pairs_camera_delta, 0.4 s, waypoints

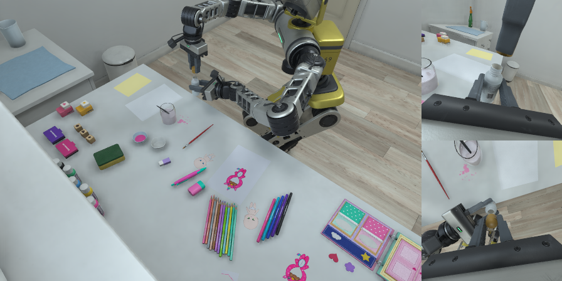R -64 -291 1142, 1 65 76, -67 -56 49, 24. L -67 -235 1204, -81 -25 53, 54 -64 54, 32. Camera 837, -1 -65 -76

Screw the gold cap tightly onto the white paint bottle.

R: position x=+0 y=+2 z=+2 grip=-6 | L: position x=+1 y=-1 z=+0 rotation rx=+0.0 ry=+0.1 rz=+0.2 grip=-8
